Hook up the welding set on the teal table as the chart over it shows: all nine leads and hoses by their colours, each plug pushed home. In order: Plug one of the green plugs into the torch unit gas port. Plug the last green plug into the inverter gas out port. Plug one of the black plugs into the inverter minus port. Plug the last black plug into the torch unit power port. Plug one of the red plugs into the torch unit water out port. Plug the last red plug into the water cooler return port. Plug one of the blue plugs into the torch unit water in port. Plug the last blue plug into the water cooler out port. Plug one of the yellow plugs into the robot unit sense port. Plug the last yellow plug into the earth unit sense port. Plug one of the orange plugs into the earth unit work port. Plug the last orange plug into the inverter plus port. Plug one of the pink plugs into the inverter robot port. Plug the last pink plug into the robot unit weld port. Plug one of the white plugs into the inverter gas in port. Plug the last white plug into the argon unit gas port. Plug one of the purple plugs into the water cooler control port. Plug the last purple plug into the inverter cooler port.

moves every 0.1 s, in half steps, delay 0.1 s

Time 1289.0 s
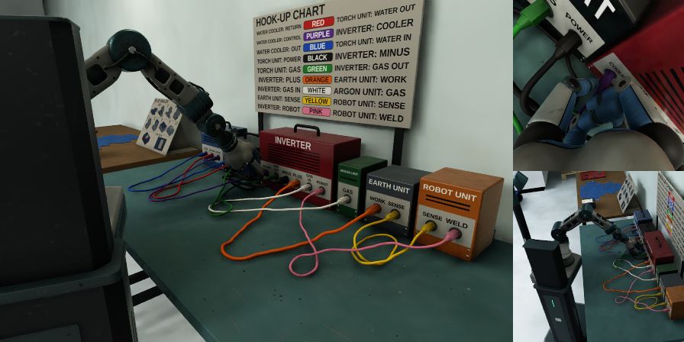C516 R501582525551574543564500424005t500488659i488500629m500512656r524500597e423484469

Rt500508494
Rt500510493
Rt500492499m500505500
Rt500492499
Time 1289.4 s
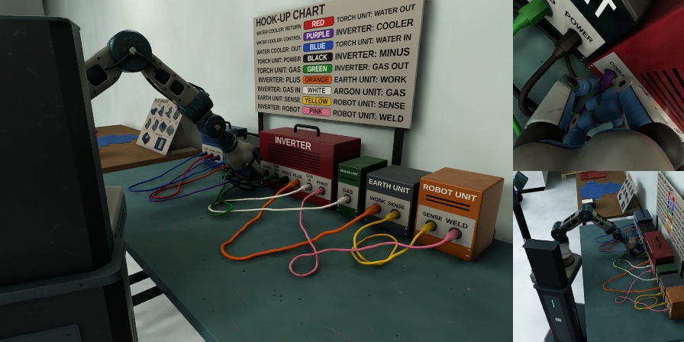C516 R501582525551574543564500423006t500488656i488500629m500512656r524500597e423484469

Rt500493499m500505500
Rt500490501m500505500
Rt500495502m500507501
Rt500498502
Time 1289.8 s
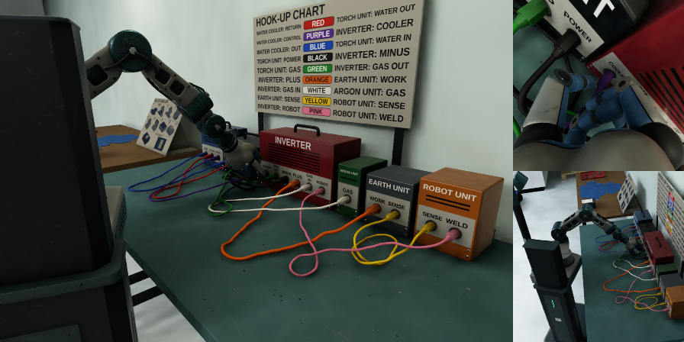C516 R501582525552574543564500423024t500476657i488500628m500519656r524500597e423484469

hold
Rm500501501
Rt500501500
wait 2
R493486493
R485470487
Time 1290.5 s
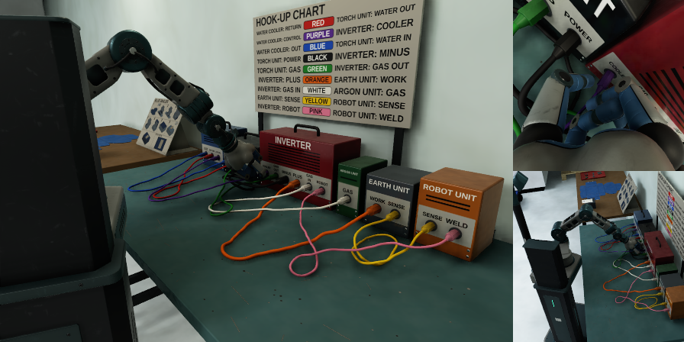C516 R501582525551574543564500423026t500478658i488500628m500522657r524500597e423483469

R479456481
R477448477
R474436475503500500500
R474428472
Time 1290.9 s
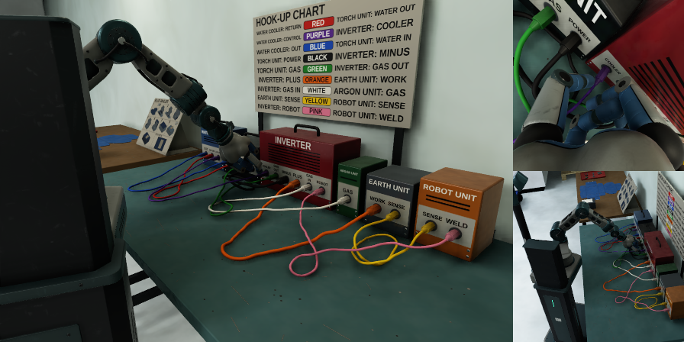C516 R497574521552574543564500423026t500478658i488500628m500522657r524500597e418478465

R476424470501502499500e448458459
R477424472501502499500
R480430474
R486438477501500499500
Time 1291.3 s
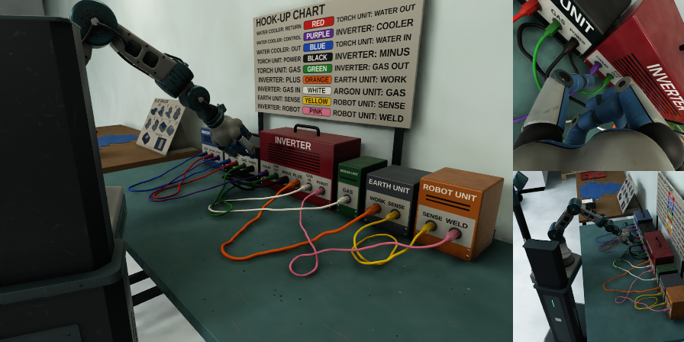C516 R491557515553572544563501423026t500478658i488500628m500522657r524500597e406467455

R492450485
R497460489
R500476494
hold
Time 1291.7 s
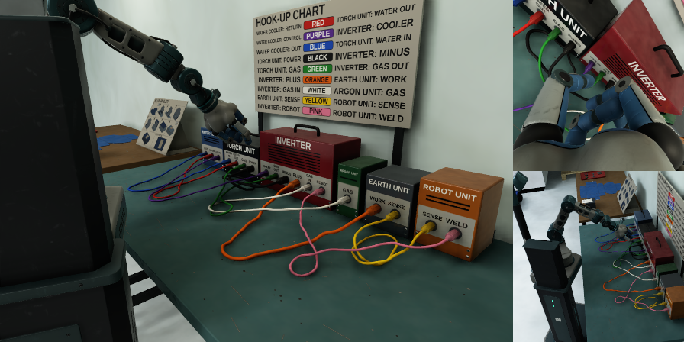C516 R490548512553572545564501423026t500478658i488500628m500522657r524500597e401463452

hold
hold
R516500482
R530500463
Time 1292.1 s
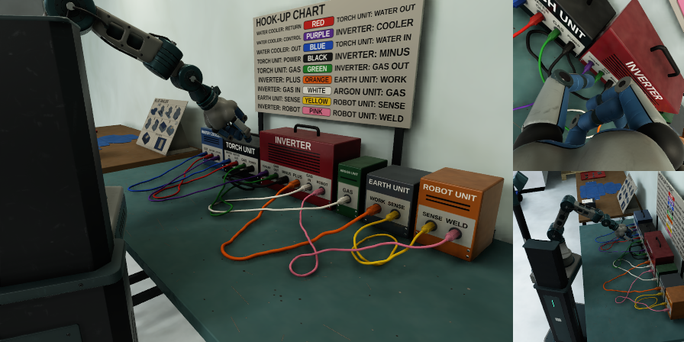C516 R490547511553572545564501423026t500478658i488500628m500522657r524500597e401463452

R545500446
R553500437
R558500429
R562500424500500500500e549498490
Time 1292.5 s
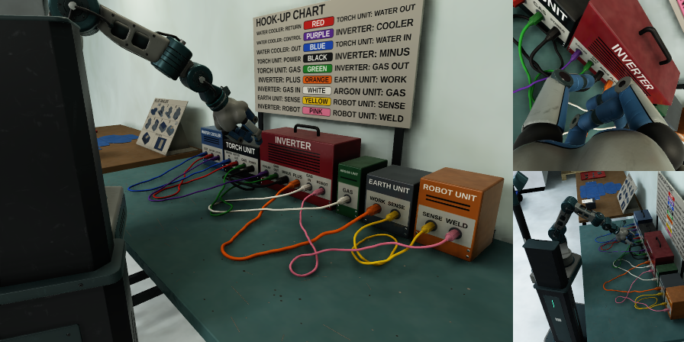C516 R499546500554572544564500423026t500478658i488500628m500522657r524500597e406463449

R565500421e555494493
R566500423e557498490
R562502424
R560500427
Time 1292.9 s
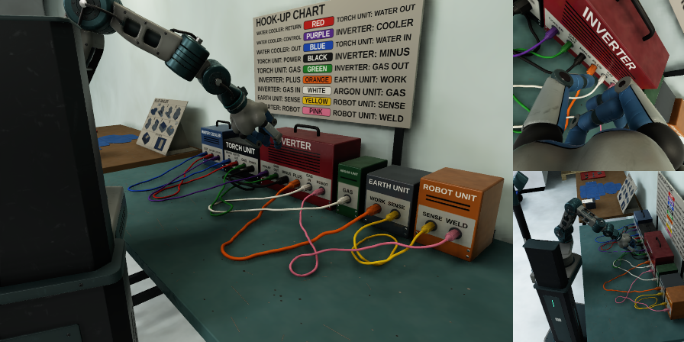C516 R513546484554572544563500423026t500478658i488500628m500522657r524500597e416463447

R556500434e553506483
R550500440e546508482
R541500451500500500500e539510484
R532500459
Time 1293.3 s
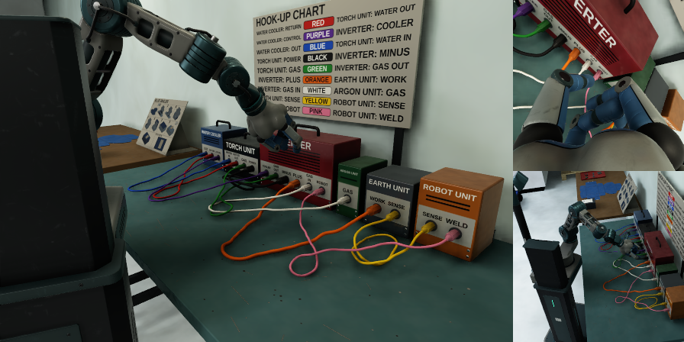C516 R525547469554572544563500423026t500478658i488500628m500522657r524500597e429466442

R518500476
hold
hold
hold
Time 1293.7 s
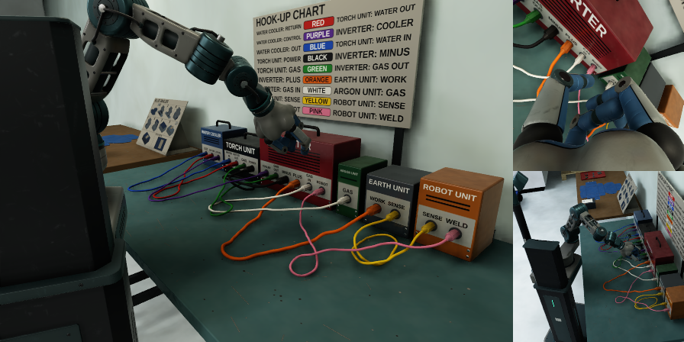C516 R527547466554572544564500423026t500478658i488500628m500522657r524500597e431466441

hold
R514500481
R532500461
R549500442
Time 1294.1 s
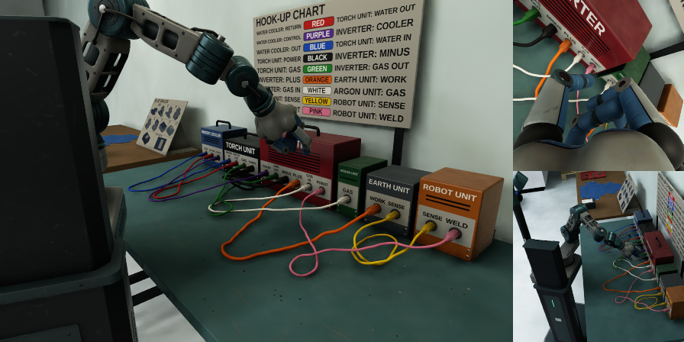C516 R530547462554572544563500423026t500478658i488500628m500522657r524500597e434467440

R557500433
R562500424
R566500420
R567500415
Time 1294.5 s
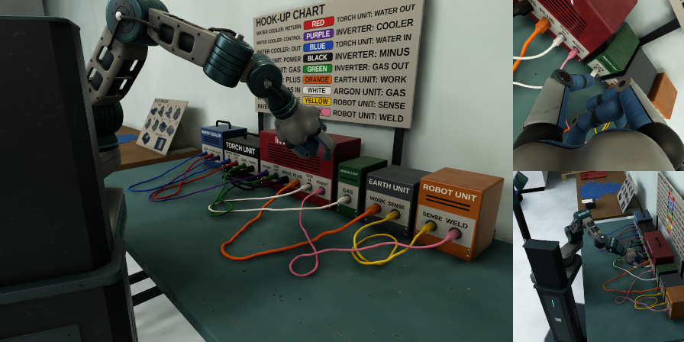C516 R541547450553572544563500423026t500478658i488500628m500522657r524500597e443471435

R567500415
R568498418
R568498418
R566500420e566540441
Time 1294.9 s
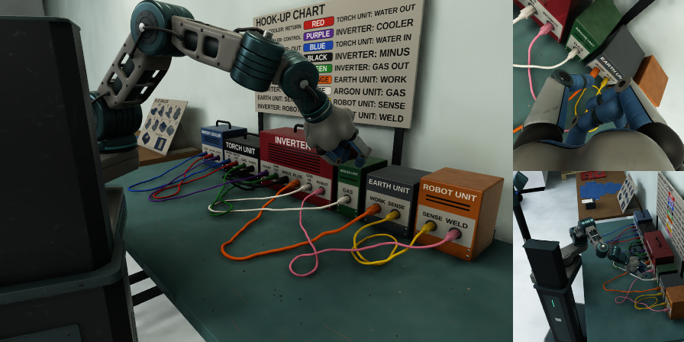C516 R555546432553572544564500423026t500478658i488500628m500522657r524500597e458477424

R563500420500500497500
R558500429
R552500436
R542500447
